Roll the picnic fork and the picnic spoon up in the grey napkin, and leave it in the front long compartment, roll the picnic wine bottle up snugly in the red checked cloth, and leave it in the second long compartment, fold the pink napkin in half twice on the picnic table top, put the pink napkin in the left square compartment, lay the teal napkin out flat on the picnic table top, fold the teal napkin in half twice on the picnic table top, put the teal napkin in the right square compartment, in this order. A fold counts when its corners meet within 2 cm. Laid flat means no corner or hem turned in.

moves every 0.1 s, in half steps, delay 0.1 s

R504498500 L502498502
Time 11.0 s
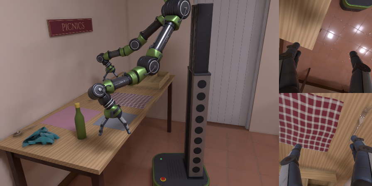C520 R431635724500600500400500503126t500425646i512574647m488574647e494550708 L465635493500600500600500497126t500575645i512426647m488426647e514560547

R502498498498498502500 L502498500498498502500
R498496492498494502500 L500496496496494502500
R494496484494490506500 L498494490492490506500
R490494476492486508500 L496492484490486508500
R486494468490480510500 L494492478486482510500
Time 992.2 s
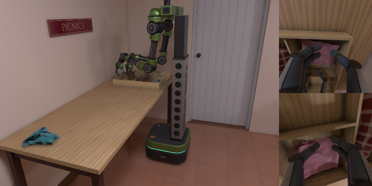C520 R471660856517598487590479461029t500476646i512522647m488523647e563613850 L444648820503600509409499541022t500520645i512481646m488481647e524612756

hold
R502498500
hold
Rt500491501
Rt500488502
Rt500488502
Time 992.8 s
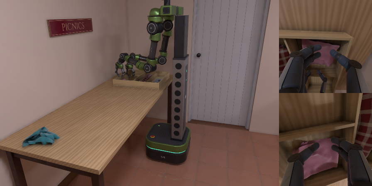C520 R471660856517598487589479461035t500470647i512522647m488523647e563613850 L444648820503600509409499541022t500520645i512481646m488481647e524612756

Rt500488501
Rt500488501
Rt500488500
Rt500488500
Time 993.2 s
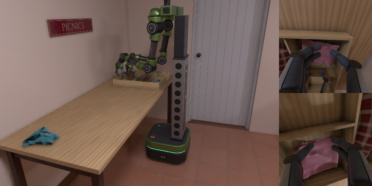C520 R471660856517598487589479461050t500456648i512522647m488523647e563613850 L444648820503600509409499541022t500520645i512481646m488481647e524612756

Rt500488499
Rt500489499
Rt500490499
Rt500493500
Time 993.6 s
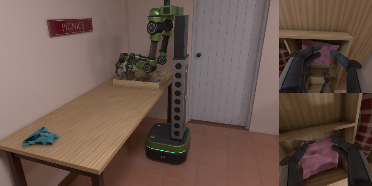C520 R471660856517598487589479461063t500443647i512522647m488523647e563613850 L444648820503600509409499541022t500520645i512481646m488481647e524612756

Rt500494500
Rt500494500
Rt500494499
Rt500494499
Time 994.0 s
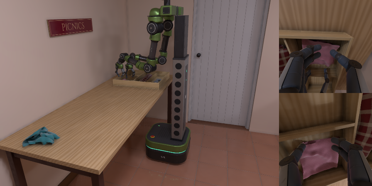C520 R471660856517598487589479461071t500435647i512522647m488523647e563613850 L444648820503600509409499541022t500520645i512481646m488481647e524612756

R500502502t500494499
R498506504t500495499
R498510508498500498500
R498512508498500496500
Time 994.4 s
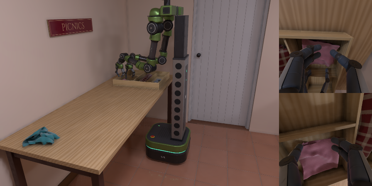C520 R471661857518597486589478461077t500429646i512522647m488523647e563613850 L444648820503600509409499541022t500520645i512481646m488481647e524612756

R498514508498500496500
R498514506
R500516502
R500514500
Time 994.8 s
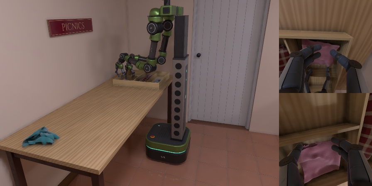C520 R470664858520597485589476461077t500429646i512522647m488523647e561612851 L444648820503600509409499541022t500520645i512481646m488481647e524612756

R502514498
R502512498
hold
R502502500500500500500
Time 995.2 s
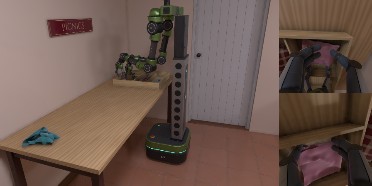C520 R470666858520597485589476461077t500429646i512522647m488523647e561612851 L444648820503600509409499541022t500520645i512481646m488481647e524612756

R502500500
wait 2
R502498500
R504498500
R508496502
R510496502
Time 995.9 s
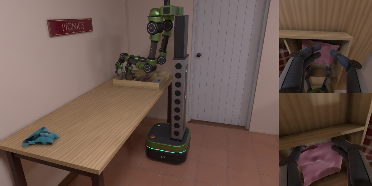C520 R471666858520597485589476461077t500429646i512522647m488523647e562612851 L444648820503600509409499541022t500520645i512481646m488481647e524612756

R512498500
R514498496
R514500494
R512502492
